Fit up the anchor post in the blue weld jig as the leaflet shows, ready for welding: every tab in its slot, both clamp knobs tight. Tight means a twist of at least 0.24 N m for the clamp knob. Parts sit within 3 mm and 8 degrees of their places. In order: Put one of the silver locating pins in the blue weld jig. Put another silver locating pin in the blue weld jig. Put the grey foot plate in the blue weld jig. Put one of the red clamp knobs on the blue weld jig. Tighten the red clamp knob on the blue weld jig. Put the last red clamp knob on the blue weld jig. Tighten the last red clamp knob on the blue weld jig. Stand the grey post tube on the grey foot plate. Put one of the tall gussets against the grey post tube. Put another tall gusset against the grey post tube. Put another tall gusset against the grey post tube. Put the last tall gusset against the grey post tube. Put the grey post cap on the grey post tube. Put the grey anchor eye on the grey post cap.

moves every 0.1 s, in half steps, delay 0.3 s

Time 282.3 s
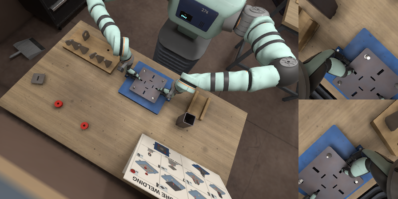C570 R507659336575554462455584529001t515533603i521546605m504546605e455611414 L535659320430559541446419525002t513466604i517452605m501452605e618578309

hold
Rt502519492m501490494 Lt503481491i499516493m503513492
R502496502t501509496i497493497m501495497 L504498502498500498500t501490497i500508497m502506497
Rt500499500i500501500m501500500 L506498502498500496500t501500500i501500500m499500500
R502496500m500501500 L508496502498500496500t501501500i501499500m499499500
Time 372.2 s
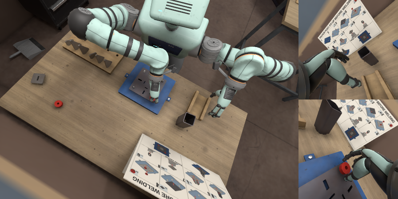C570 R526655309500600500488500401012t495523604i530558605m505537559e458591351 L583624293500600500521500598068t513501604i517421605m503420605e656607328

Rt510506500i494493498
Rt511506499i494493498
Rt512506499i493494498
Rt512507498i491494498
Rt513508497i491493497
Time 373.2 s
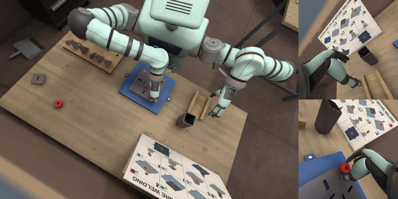C570 R526655309500600500488500401017t511520605i515561605m505537559e458591351 L583624293500600500521500598068t513501604i517421605m503420605e656607328

Rt500496500i500505500
Rt494498500i506502500
Rt486502500i513498500
Rt482507500i517493500
Rt486509499i513492500
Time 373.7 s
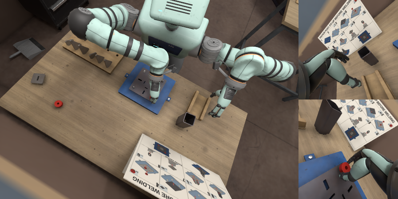C570 R526655309500600500488500401023t513516605i513566605m505537559e458591351 L583624293500600500521500598068t513501604i517421605m503420605e656607328

Rt495510499i505491499
Rt504511500i498489499
Rt509512500i494488498
Rt510507500i494492498
hold
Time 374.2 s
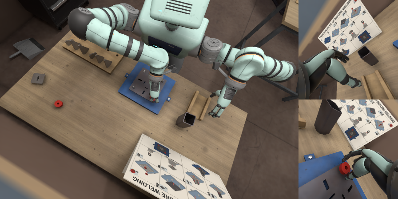C570 R526655309500600500488500401008t496526604i529555605m505537559e458591351 L583624293500600500521500598068t513501604i517421605m503420605e656607328

Rt510506499i493493497
Rt511506499i493494498
Rt512506498i492494497
Rt513507498i491493498
Rt513509497i491492497
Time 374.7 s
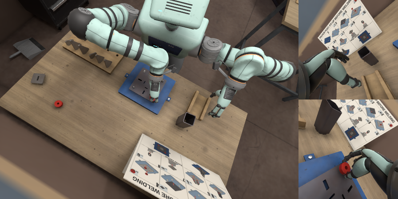C570 R526655309500600500488500401010t500524605i525556605m505537559e458591351 L583624293500600500521500598068t513501604i517421605m503420605e656607328

Rt512510497
Rt510512497i495490498
Rt505500500i496501500
Rt504497500i498504500
Rt502496500i499504500
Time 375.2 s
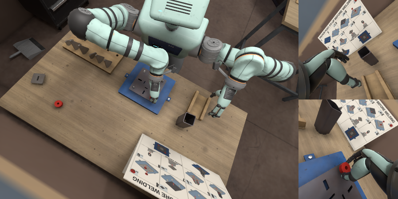C570 R526655309500600500488500401017t511520605i514561605m505537559e458591351 L583624293500600500521500598068t513501604i517421605m503420605e656607328

Rt497497500i504503500
Rt489500500i511500500
Rt483505500i517495500
Rt483509499i515492500
Rt490510499i508491500
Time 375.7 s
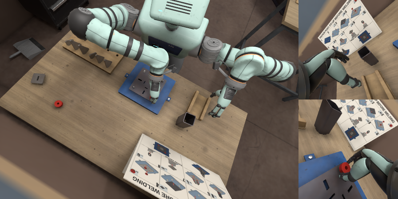C570 R526655309500600500488500401023t510516605i516565605m505537559e458591351 L583624293500600500521500598068t513501604i517421605m503420605e656607328

Rt500511500i500490499
Rt508512500i495489498
Rt509511499i493489497
Rt510507500i495493498
R500498502t510505500i494493498
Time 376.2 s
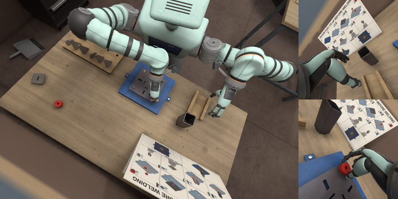C570 R526655310500600500488500401007t496527604i529554605m505537559e458591351 L583624293500600500521500598068t513501604i517421605m503420605e656607328

Rt511505499i493494497
Rt512506498i492494497
Rt513507498i492494497
Rt513508498i491493498
Rt513509498i492492498
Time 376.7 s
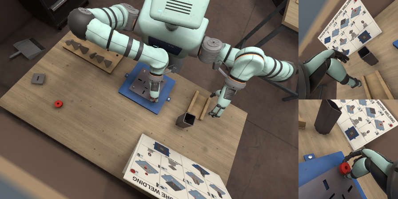C570 R526655309500600500488500401011t500524604i524557605m505537559e458591351 L583624293500600500521500598068t513501604i517421605m503420605e656607328

Rt512511497i494490498
hold
Rt504498500i497502500
Rt502496500i498505500
Rt500496500i501504500
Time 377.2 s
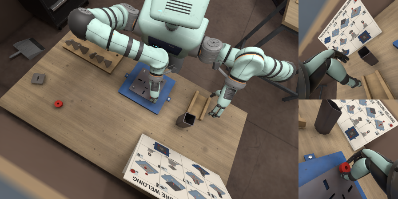C570 R526655310500600500488500401017t512520605i513561605m505537559e458591351 L583624293500600500521500598068t513501604i517421605m503420605e656607328

Rt493498500i508502500
Rt485502500i515497500
Rt482507500i517493500
Rt487509499i511492500
Rt496510499i503491499
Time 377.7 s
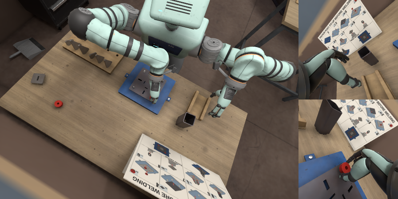C570 R526655310500600500488500401023t507516605i519565605m505537559e458591351 L583624293500600500521500598068t513501604i517421605m503420605e656607328

Rt505512500i496489498
Rt509512500i494488498
Rt510507500i495492498
Ri495493498
Rt510506499i493494497
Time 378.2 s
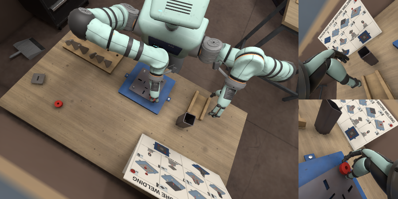C570 R526655310500600500488500401006t497527604i528554605m505537559e458591351 L583624293500600500521500598068t513501604i517421605m503420605e656607328

Rt511506499i492494498
Rt513506498i492494497
Rt513507498i492493498
Rt513509497i492492497
Rt512510497i493491498
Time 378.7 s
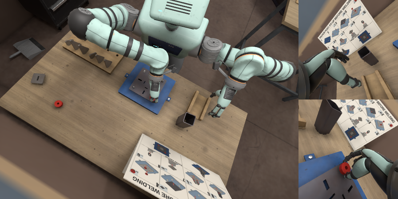C570 R526655309500600500488500401012t502523605i523557605m505537559e458591351 L583624293500600500521500598068t513501604i517421605m503420605e656607328

Rt510511497i495490498
Rt505499500i497502500
Rt503496500i498504500
Rt501496500i499505500
Rt495497500i504503500
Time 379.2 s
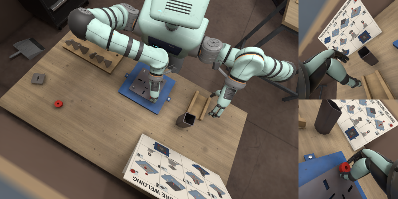C570 R526655310500600500488500401017t513520605i512561605m505537559e458591351 L583624293500600500521500598068t513501604i517421605m503420605e656607328

Rt487501500i512499500
R498498502t482506500i517494500
Rt484508499i515492500
Rt493509499i507491499
Rt502511500i499490499
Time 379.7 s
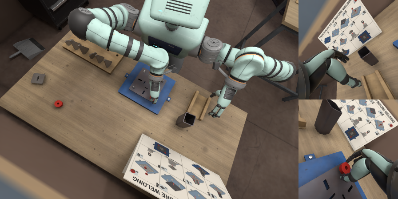C570 R526655309500600500488500401021t503518605i523564605m505537559e458591351 L583624293500600500521500598068t513501604i517421605m503420605e656607328

Rt508512500i494488498
Rt510508500i494491498
Rt510507500
Rt510506500i494494498
Rt511506499i493494498
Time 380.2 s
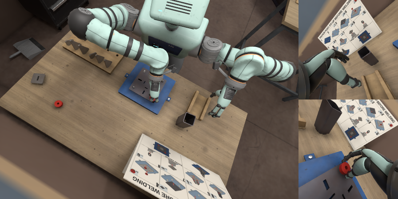C570 R526655310500600500488500401006t497527604i528554605m505537559e458591351 L583624293500600500521500598068t513501604i517421605m503420605e656607328

Rt512506498i492494497
Rt513507497i491494497
Rt513508497i491493497
Rt512510498i492492498
Rt511511497
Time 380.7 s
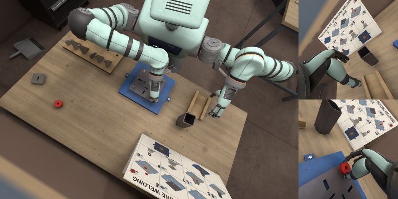C570 R526655309500600500488500401013t503522604i522558605m505537559e458591351 L583624293500600500521500598068t513501604i517421605m503420605e656607328

Rt506500500i496501500
Rt504497500i498503500
Rt503496500i498505500
Rt499497500i502504500
Rt491499500i509501500
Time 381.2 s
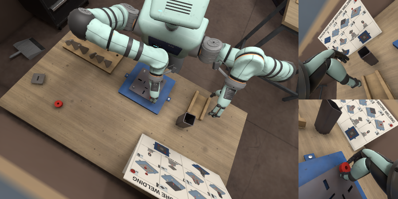C570 R526655309500600500489500401019t513519605i512562605m505537559e458591351 L583624293500600500521500598068t513501604i517421605m503420605e656607328

Rt484504500i516496500
Rt482508499i516492500
Rt489509499i510492500
Rt498510500i502491499
Rt506511500i495489498
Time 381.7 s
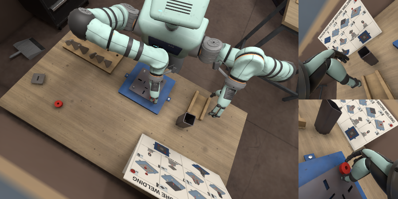C570 R526655309500600500488500401018t500519605i527562605m505537559e458591351 L583624293500600500521500598068t513501604i517421605m503420605e656607328

Rt509512500i493488498
Rt510507500i495492498
Ri494493498
Rt510506499i493494497
Rt512506498i492494497
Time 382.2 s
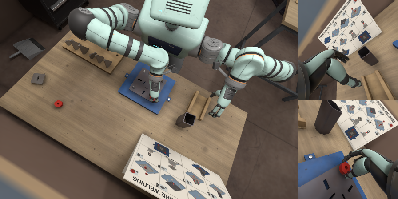C570 R526655310500600500488500401007t498526605i528554605m505537559e458591351 L583624293500600500521500598068t513501604i517421605m503420605e656607328

Rt513507498i491494497
Rt514508498i491494498
Rt514509498i492492498
Rt514510498i493491498
R500496504500500500500
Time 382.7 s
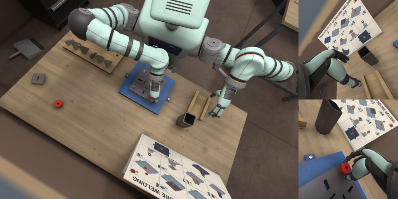C570 R526655309500600500489500401014t502522604i520559605m505537559e458591351 L583624293500600500521500598068t513501604i517421605m503420605e656607328

Rt509498500i496503500
Rt508495500i498505500
Rt505495500i499505500
Rt495498500i505503500
R498498502t486502500i513498500
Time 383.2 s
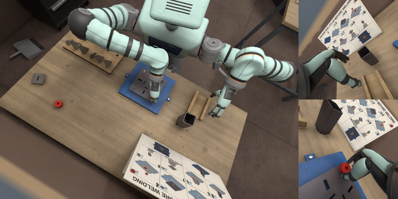C570 R526655310500600500489500401021t514517605i512564605m505537559e458591351 L583624293500600500521500598068t513501604i517421605m503420605e656607328

Rt482507500i517493500
Rt486509499i513491500
Rt495510499i505491499
Rt504511500i498490499
Rt509512500i494489498
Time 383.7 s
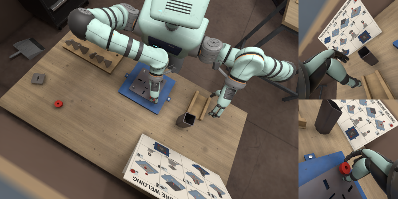C570 R526655309500600500489500401016t496521605i529560606m505537559e458591351 L583624293500600500521500598068t513501604i517421605m503420605e656607328

Rt510507500i494492498
Ri494493498
Rt510506499i494493497
Rt511506499i493494497
Rt513506498i492494497
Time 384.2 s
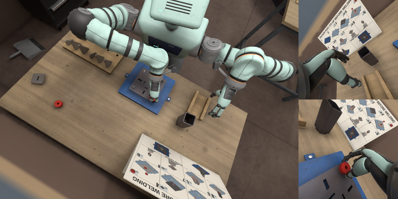C570 R526655310500600500489500401007t498527604i528555605m505537559e458591351 L583624293500600500521500598068t513501604i517421605m503420605e656607328

Rt514506499i491494498
Rt516506498i491493498
Rt517507499i492492498
Ri493491498
Rt513497501i494502500
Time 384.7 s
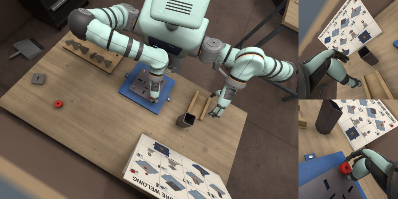C570 R526655309500600500490500401012t500524603i520558605m505537559e458592351 L583624293500600500521500598068t513501604i517421605m503420605e656607328

Rt512495501i497505500
Rt510494501i498506500
Rt501497500i503504500
Rt490500500i511500500
Rt483505500i517495500
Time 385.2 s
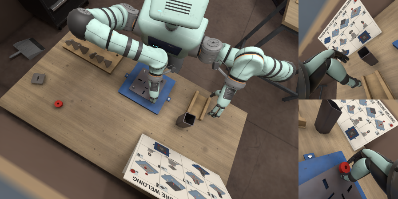C570 R526655310500600500489500401021t514518605i512564605m505537559e458591351 L583624293500600500521500598068t513501604i517421605m503420605e656607328

Rt482508499i515492500
Rt490509499i508491499
Rt500511500i500490499
Rt508512500i495489498
Rt509511500i493489498
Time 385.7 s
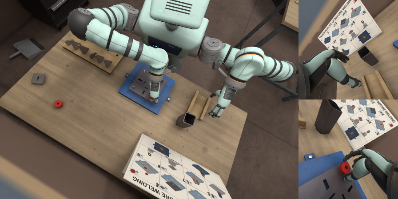C570 R526655310500600500489500401013t495522604i530558605m505537559e458591351 L583624293500600500521500598068t513501604i517421605m503420605e656607328

Rt510507500i494493498
Rt510506500i494493498
Rt511506499i493494497
Rt513506498i492494497
Rt514506498i491494497
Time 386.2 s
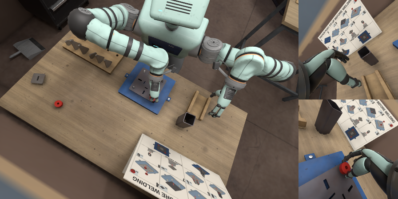C570 R526655310500600500489500401008t498526605i527555605m505537559e458591351 L583624293500600500521500598068t513501604i517421605m503420605e656607328

Rt515507498i491493498
Rt516508498i492492498
Ri493491498
Rt515509498
Rt511505500i497494499
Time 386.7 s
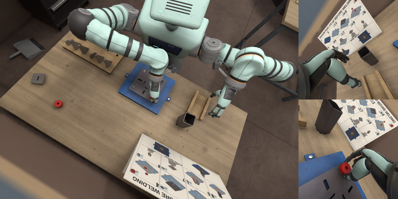C570 R526655309500600500490500401013t501523603i518559605m505537559e458592351 L583624293500600500521500598068t513501604i517421605m503420605e656607328

Rt510497501i498502500
Rt510493501i498506500
hold
Rt503497500i500503500
Ri501501500
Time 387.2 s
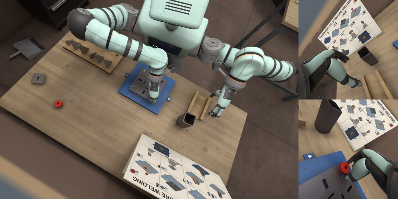C570 R526655310500600500489500401021t513518604i512564605m505537559e458591351 L583624293500600500521500598068t513501604i517421605m503420605e657607328

Rt499499500
Rt500499500
Rt499499500i500499500m500499502
Rt499499500m500499504
Rt499499500
Rt499497500i500502500
R500498502
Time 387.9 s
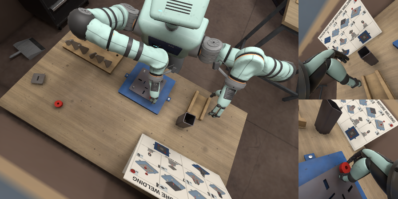C570 R526655310500600500489500401024t514515604i512565605m505537560e458591351 L583624293500600500521500598068t513501604i517421605m503420605e656607328

Rt500498500
R498498502
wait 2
R500500504
hold
R498498502
